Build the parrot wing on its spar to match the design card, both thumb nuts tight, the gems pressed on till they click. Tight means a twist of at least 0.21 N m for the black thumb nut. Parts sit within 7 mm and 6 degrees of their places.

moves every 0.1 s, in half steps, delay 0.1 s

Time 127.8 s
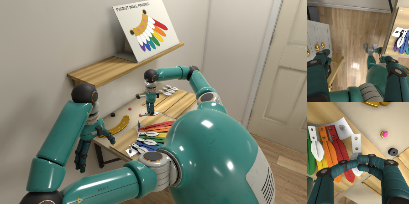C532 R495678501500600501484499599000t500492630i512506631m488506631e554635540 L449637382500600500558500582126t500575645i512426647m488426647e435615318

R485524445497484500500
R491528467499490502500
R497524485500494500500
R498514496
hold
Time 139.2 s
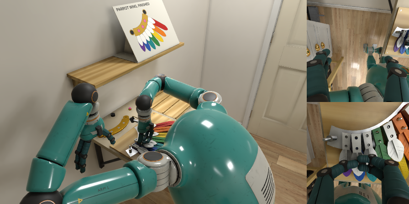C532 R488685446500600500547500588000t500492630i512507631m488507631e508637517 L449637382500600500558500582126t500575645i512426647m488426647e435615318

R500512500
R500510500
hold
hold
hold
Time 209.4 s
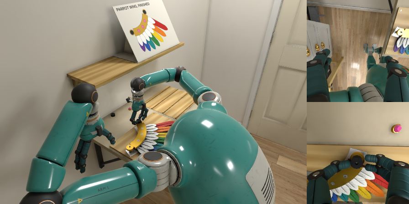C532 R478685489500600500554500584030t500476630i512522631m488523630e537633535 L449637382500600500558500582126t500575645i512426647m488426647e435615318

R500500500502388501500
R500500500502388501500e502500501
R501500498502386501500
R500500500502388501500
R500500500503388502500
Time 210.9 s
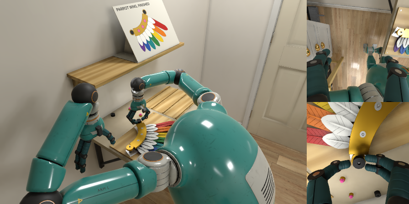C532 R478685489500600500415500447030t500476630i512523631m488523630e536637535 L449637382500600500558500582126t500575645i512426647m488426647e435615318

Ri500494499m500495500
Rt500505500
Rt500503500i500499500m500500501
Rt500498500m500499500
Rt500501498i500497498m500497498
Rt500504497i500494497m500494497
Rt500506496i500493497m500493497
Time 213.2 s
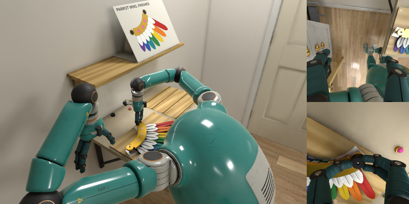C532 R478685489499600500519500598019t500480629i512516630m488517630e536634535 L449637382500600500558500582126t500575645i512426647m488426647e435614318

R503500502497616498500e506488502
R503500502498616499500
R504500501498614499500
R504500501498614499500
R503500502498614499500
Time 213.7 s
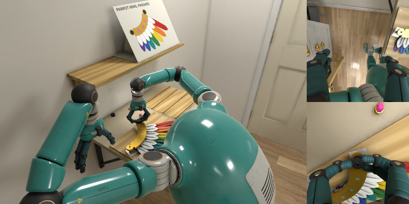C532 R478685489500600500591500542019t500480629i512516630m488517630e536632535 L449637382500600500558500582126t500575645i512426647m488426647e435614318

R503500502498614499500
R503500502498614499500e506488502
R503500502497616500500
R503500502497616500500
R503498502497614498500t500508496i500496498m500496498
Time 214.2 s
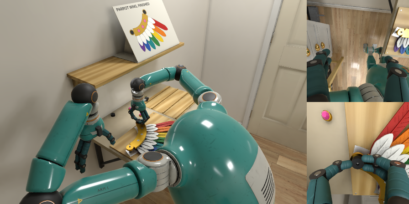C532 R478685489500600500582501443019t500480629i512516630m488517630e537631535 L449637382500600500558500582126t500575645i512426647m488426647e435615318

R503498502497614498500
R502500501498614499500e504486501
R502500501498614499500
R502498501498614499500
R502498501498606499500
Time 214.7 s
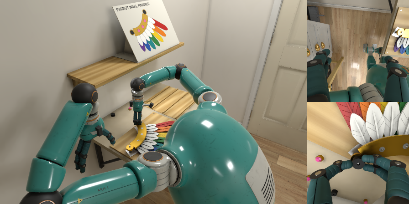C532 R478685489500600500481500402019t500481629i512516630m488518631e537629535 L449637382500600500558500582126t500575645i512426647m488426647e435615318

R502498501500568500500t500506497m500493497
R502500501500526500500
hold
hold
R502498501500498500500t500504498i500496498m500495498
R502498501500488500500t500501499i500498499m500498499
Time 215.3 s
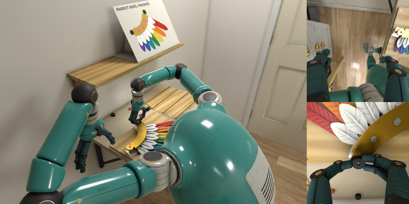C532 R478685489500600500443500418019t500481629i512517631m488518631e537628535 L449637382500600500558500582126t500575645i512426647m488426647e435615318

R502500501502450501500t500499500i500501500m500501500
R502500501502410501500t500498500i500502500m500502500
R500500500502390501500t500497500i500503500m500503500e502500501
R499500502502386501500t500496501i500504500m500504500
R500498500502388501500t500497500
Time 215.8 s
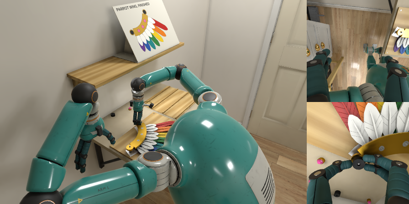C532 R478685489500600500496500400023t500479629i512519631m488520631e537629535 L449637382500600500558500582126t500575645i512426647m488426647e435615318

R498500499502388501500i500503500
R500500500503386502500
R500500500503386502500m500500499
R500500500502388501500e500502500
R500500500503388500500
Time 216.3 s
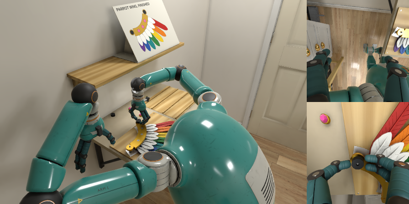C532 R478685489499600500585501447030t500476629i512523631m488524631e537631535 L449637382500600500558500582126t500575645i512426647m488426647e435615318

R500500500502388501500
R501502498502386501500
R500500500502388501500e502500501
R500500500503388502500
R500500500503388502500
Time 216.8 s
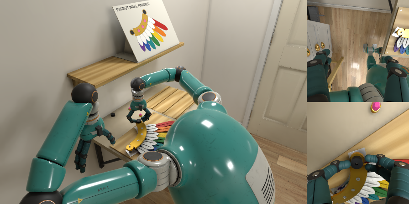C532 R478685489500600500589500546030t500476629i512523631m488523630e537632535 L449637382500600500558500582126t500575645i512426647m488426647e435615318

R501500498502386501500
R500500500502386501500
R500500500502388501500
R500500500502388501500e500500500
R500500500503388502500
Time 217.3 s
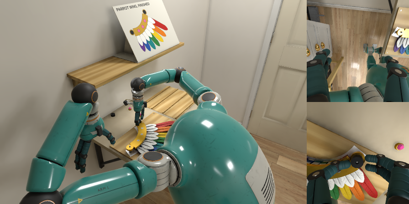C532 R478685489500600500504500600030t500476629i512523631m488523630e536635535 L449637382500600500558500582126t500575645i512426647m488426647e435615318

R500500500503388502500
R500500500502388501500
R499500502502386501500
R500500500503386500500e502498501
R500500500503388500500
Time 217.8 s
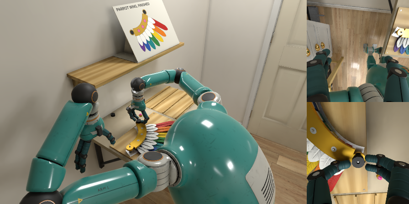C532 R478685489500600500416500554030t500476629i512523631m488523630e536636535 L449637382500600500558500582126t500575645i512426647m488426647e435615318

R500500500502388501500
R500502500502388501500
R500498500502394501500
R500500500502434501500
R500500500500476500500
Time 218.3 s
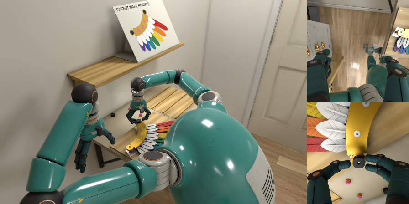C532 R478685489500600500406500465030t500476629i512523631m488523630e536637535 L449637382500600500558500582126t500575645i512426647m488426647e435614318

R500500500500496500500
hold
Rt500504500i500496499m500496500
Rt500505500i500495499m500495500
Ri500495500
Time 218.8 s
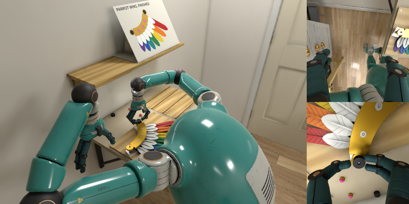C532 R478685489500600500415500447029t500477629i512522631m488523630e536637535 L449637382500600500558500582126t500575645i512426647m488426647e435614318

Rt500503500i500495500m500495500
Rt500498500i500501500m500495500
Rt500500499i500498499m500499499
Rt500506496i500494497m500495497
Rt500511494i500489495m500491495
hold
Rt500510495i500489495m500490495
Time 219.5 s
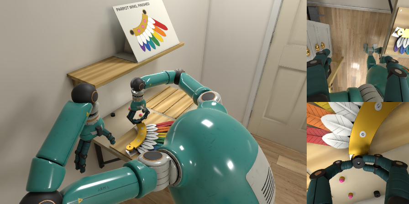C532 R478685489500600500415500447020t500481628i512518630m488518630e536637535 L449637382500600500558500582126t500575645i512426647m488426647e435614318

R502500501500506500500
R502500501500544500500t500512494i500487494m500488494
R502500501498584499500
R502500501498604499500e502490501
R502500501498608499500
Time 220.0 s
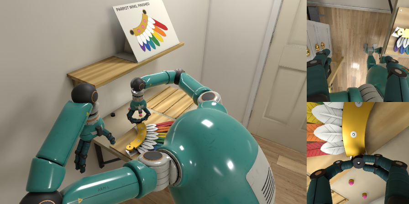C532 R478685489500600500401500484019t500482628i512518630m488518630e536637535 L449637382500600500558500582126t500575645i512426647m488426647e435614318

R502500501498608499500
R500500503498608499500
R500500503498608499500
R502500504498608499500e504490501
R502500504498608499500
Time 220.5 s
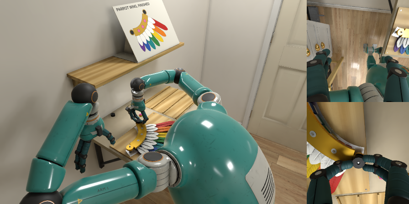C532 R478685489500600500432500574019t500481629i512518631m488517630e536636535 L449637382500600500558500582126t500575645i512426647m488426647e435615318

R502500504498608499500
R502500504498608499500
R502500504498610499500
R503500505498610499500e506492502
R505500504498608499500
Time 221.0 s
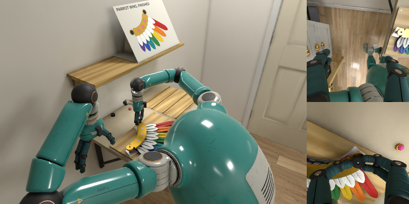C532 R478685489500600500525500597019t500481629i512517630m488517630e536634535 L449637382500600500558500582126t500575645i512426647m488426647e435615318

R505500504498608499500
R503500502497608498500i500489494m500490495
R503500502497608498500e506490502
R503500502498608499500
R503500502498608499500
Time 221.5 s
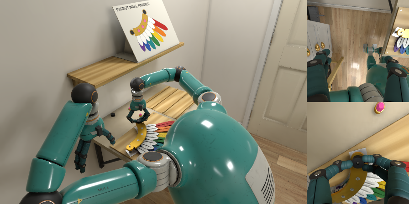C532 R478685489500600500594500533019t500480629i512517630m488516630e536633535 L449637382500600500558500582126t500575645i512426647m488426647e435615318

R505500504498608499500
R505500504498608499500
R503500502497608498500e504490501
R503500502497608498500
R504500501498602499500
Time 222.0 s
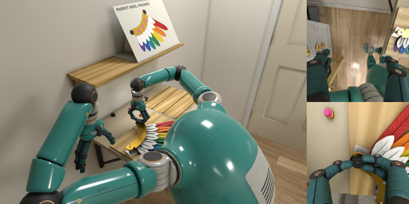C532 R478685489500600500580500440019t500480629i512516630m488517631e537631535 L449637382500600500558500582126t500575645i512426647m488426647e435615318

R503500500498566499500
Ri500492495m500488494
R500500500500504500500
hold
R498500499500506500500
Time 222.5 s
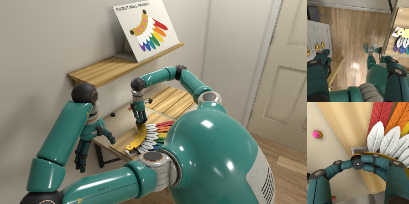C532 R478685489500600500551500414018t500481629i512514630m488518631e537630535 L449637382500600500558500582126t500575645i512426647m488426647e435615318

R498500499500532500500
R498500499498560499500
R498500499498576499500
R497498500498578499500t500513493i500494497e498490499
R497498500500578500500 Le501498498
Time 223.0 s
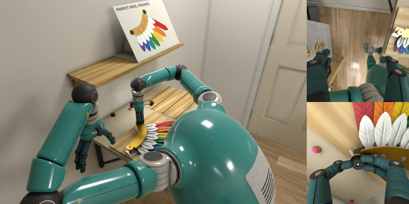C532 R479685489500600500511500401018t500481629i512513629m488518631e537630535 L449637382500600500558500582126t500575645i512426647m488426647e435615318

R497500500499574502500
R494500501499548502500m500484492
R493500502500520500500t500514493i500494497m500482491
hold
hold
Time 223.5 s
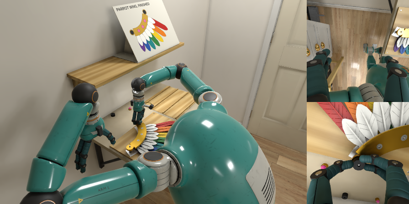C532 R479685489500600500469500405016t500482629i512511629m488520632e538628535 L449637382500600500558500582126t500575645i512426647m488426647e435615318

R493500502499532502500
R493500502497558500500
R492500504500546500500t500514492m500480490
hold
Ri500498500
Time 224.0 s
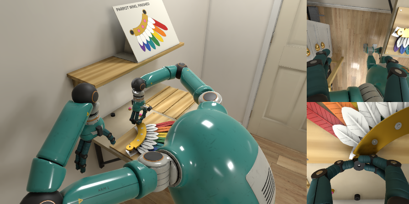C532 R479685489500600500445500417014t500483629i512508628m488520632e538628535 L449637382500600500558500582126t500575645i512426647m488426647e435615318

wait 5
Ri500499500m500480489
Rt500511493m500483491
Rt500504498i500499500m500493498
Rt500499500i500501500m500501500
Rt500498500i500502500m500502500
Rt500497500i500504500m500503500
Rt500496500i500505500m500504500
Rt500493500i500515501m500507499
Rt500495500i500518502m500504499
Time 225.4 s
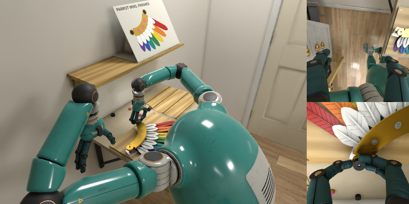C532 R479685489500600500444500417019t500480629i512509628m488523632e537628535 L449637382500600500558500582126t500575645i512426647m488426647e435615318

Ri500520503m500500499
Ri500514503m500497499
Ri500502501
Ri500496501
Rm500499500
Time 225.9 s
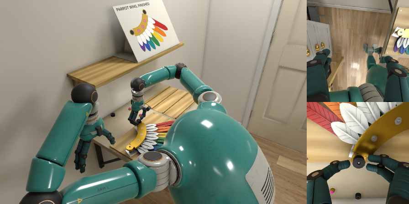C532 R478685489500600501444500417035t500475629i512529630m488525631e537628535 L449637382500600500558500582126t500575645i512426647m488426647e435615318

R500496500m500499500
R500492500
R498486496
R493482492
R482482481500500503500
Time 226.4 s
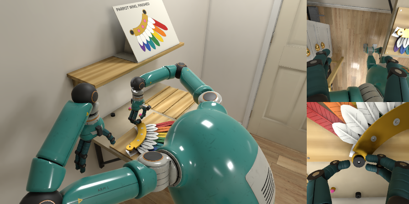C532 R478683489500600501444500417032t500475629i512524631m488524631e537627535 L449637382500600500558500582126t500575645i512426647m488426647e435615318

R467486468
R451496459503500502500
R438504459506500505500
R435512482507500508500
R439518513504498508500
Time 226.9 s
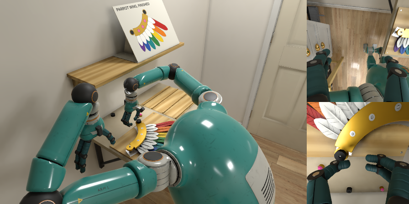C532 R468681481497600503444501417032t500475629i512524631m488524631e525627529 L449637382500600500558500582126t500575645i512426647m488426647e435615318

R443518549504498508500
R444516573507500508500
R444514586507500508500
R445514589505498509500e505504504
R446514590505498509500
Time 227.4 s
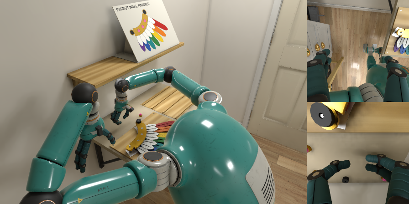C532 R453685492492599507444501417032t500475629i512524631m488524631e521630527 L449637382500600500558500582126t500575645i512426647m488426647e435615318

R447514588507500508500
R451516581507500508500
R457514570507500508500
R469510552
R479506532503500502500
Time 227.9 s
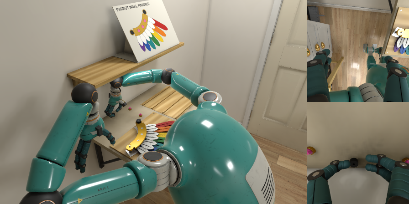C532 R439689515485598511445501417032t500475629i512524631m488524631e520632527 L449637382500600500558500582126t500575645i512426647m488426647e435615318

R490502515
hold
hold
hold
R500504500
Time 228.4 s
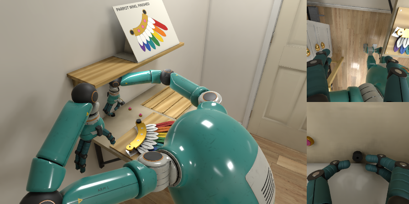C532 R436690521484598513445502417032t500475629i512524631m488524631e519633526 L449637382500600500558500582126t500575645i512426647m488426647e435615318

R502510501
R502518501
R503524502
R500524503
R498520503
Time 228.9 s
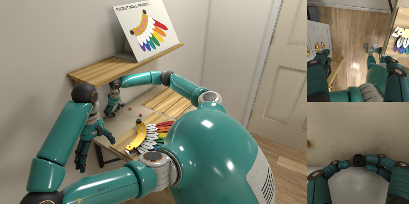C532 R436694521484598513445502417032t500475629i512524631m488524631e519635526 L449637382500600500558500582126t500575645i512426647m488426647e435615318

R497514500
R500510500
hold
hold
Rt500503500i500496500m500496500
Rt500504500i500495500m500495500
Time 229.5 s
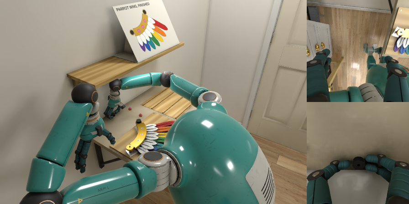C532 R436697522484598513445502417032t500475629i512524631m488524631e519637526 L449637382500600500558500582126t500575645i512426647m488426647e435615318

Rm500496500
Rt500500499i500499500m500499500
Rt500504497i500496498m500496498
Rt500507496i500494497m500494497
Rt500506498i500495498m500495498
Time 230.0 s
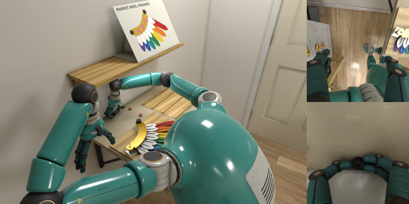C532 R436697522484598513445502417024t500479628i512519630m488519630e519637526 L449637382500600500558500582126t500575645i512426647m488426647e435615318

Ri500497500m500495499
Rt500503499i500498500
Rt500502500i500499501m500497500
Rt500501500i500500501
R501502498498500499500i500501500m500498499
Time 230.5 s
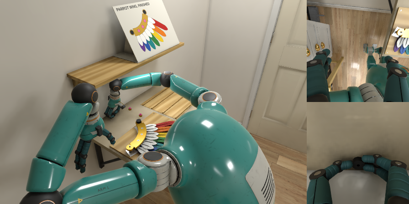C532 R436697522484598513445502417020t500481628i512516629m488518630e519637526 L449637382500600500558500582126t500575645i512426647m488426647e435615318

R502502497494500495500t500500501i500501500
R507502495490500490500m500499499
R509502495490500487500m500499500
R508504493490500487500i500501501
R508504493488500486500t500500499
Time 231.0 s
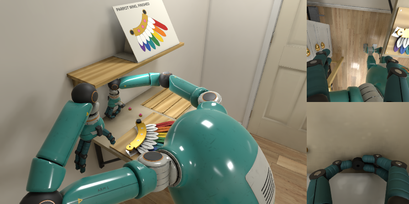C532 R438697520491599506445501417021t500480629i512517630m488519630e517637525 L449637382500600500558500582126t500575645i512426647m488426647e435615318

R507502495492498488500
R505500497493498492500i500501500
R502500497497500495500
hold
Rm500499500
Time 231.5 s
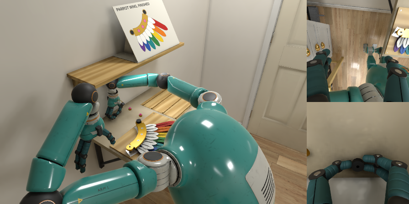C532 R439698519499600500445500416022t500479629i512518630m488519631e514637523 L449637382500600500558500582126t500575645i512426647m488426647e435615318

Rm500500501
Rm500499500
Rt500503499i500498499m500498499
Rt500505499i500497499m500496498
Rt500505498i500496498m500495497
